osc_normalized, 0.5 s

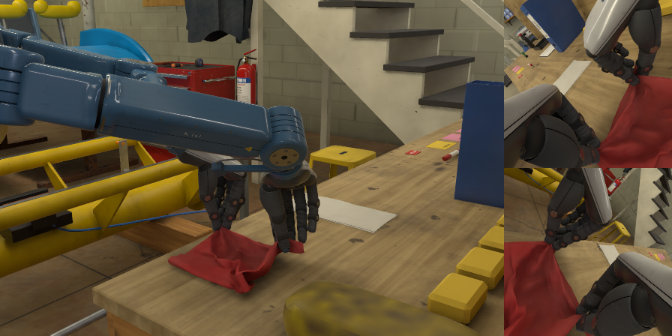R 847 -416 913, 13 2 -99, 13 99 4, 0, tips 19 54 178, 30 72 179, 6 70 179, -18 70 173, -39 73 155. L 733 -295 910, 1 1 -100, -95 -30 -1, 0, tips 19 -54 178, 30 -71 178, 6 -71 179, -18 -70 173, -39 -73 155. Camera 681 -1382 1345, 10 96 -28, 99 -11 -1

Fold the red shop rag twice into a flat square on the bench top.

[-0.016, -0.017, 0.058, 0.000, 0.000, 0.000, 1.00, 0.000, 0.000, 0.000, 0.000, 0.000, 0.000, 0.000, 0.000, 0.000, 0.000, 0.000, 0.000, 0.000, 0.000, 0.000, -0.017, -0.017, 0.053, 0.000, 0.000, 0.000, 0.99, 0.000, 0.000, 0.000, 0.000, 0.000, 0.000, 0.000, 0.000, 0.000, 0.000, 0.000, 0.000, 0.000, 0.000, 0.000]
